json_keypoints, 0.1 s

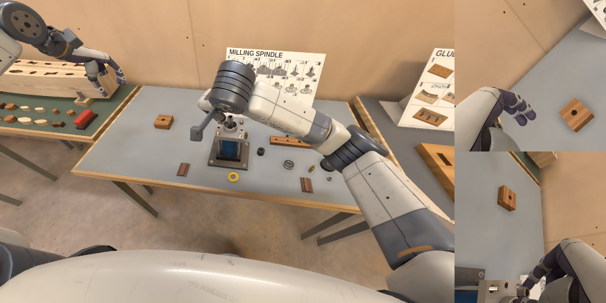R 507 85 210, 37 -23 -90, 57 82 2, 1, tips 15 36 124, 16 59 125, 6 45 63, -11 43 56, -22 42 51. L 570 453 258, 0 0 -100, -99 17 0, 61, tips 15 -9 124, 24 -84 125, 6 -85 125, -10 -40 66, -22 -39 60. Camera 124 10 550, 61 8 -79, 13 -99 0
{"right": {"points": [462.3, 112.7, 318.2, 500.7, 76.5, 209.9, 512.6, 93.9, 210.4], "thumb": [15.1, 35.9, 124.1], "index": [16.0, 58.7, 124.9], "middle": [6.4, 45.1, 62.9], "ring": [-10.5, 42.6, 56.3], "little": [-22.2, 41.7, 51.3]}, "left": {"points": [570.1, 452.7, 377.7, 529.8, 459.7, 257.9, 609.4, 446.0, 257.6], "thumb": [15.1, -8.9, 124.2], "index": [23.5, -84.4, 125.4], "middle": [6.5, -84.8, 125.3], "ring": [-9.8, -39.8, 65.9], "little": [-21.5, -39.3, 59.9]}}

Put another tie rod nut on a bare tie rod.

{"right": {"points": [455.4, 116.7, 297.5, 494.3, 82.2, 188.8, 505.5, 98.8, 189.4], "thumb": [16.1, 42.9, 122.1], "index": [17.0, 52.7, 122.9], "middle": [6.3, 45.1, 62.9], "ring": [-10.7, 42.9, 56.0], "little": [-21.6, 41.8, 52.0]}, "left": {"points": [570.5, 452.5, 377.7, 530.4, 459.4, 257.8, 609.7, 445.7, 257.5], "thumb": [14.9, -8.4, 124.2], "index": [23.3, -85.0, 125.4], "middle": [6.5, -84.7, 125.2], "ring": [-9.9, -39.7, 65.9], "little": [-21.3, -39.3, 59.9]}}
